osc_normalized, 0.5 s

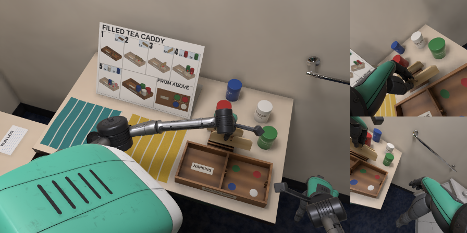R 429 -343 196, 0 0 -100, 100 0 0, 96, tips 15 -12 123, 21 106 124, 4 106 125, -13 107 122, -28 104 102. L 564 -52 108, -10 -2 -99, -97 -23 11, 1, tips 15 -40 125, 24 -56 126, 6 -56 126, -10 -42 57, -22 -41 52. Base. Camera -27 -194 1072, 49 29 -82, 51 -86 0

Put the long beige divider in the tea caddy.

[0.000, 0.000, 0.000, 0.000, 0.000, 0.000, -1.00, 0.000, 0.000, 0.000, 0.000, 0.000, 0.000, 0.000, 0.000, 0.000, 0.000, 0.000, 0.000, 0.000, 0.000, 0.000, -0.190, -0.265, 0.016, 0.022, -0.104, 0.000, 1.00, 0.000, 0.000, 0.000, 0.000, 0.000, 0.000, 0.000, 0.000, 0.000, 0.000, 0.000, 0.000, 0.000, 0.000, 0.000, 0.000, 0.000, 0.000]
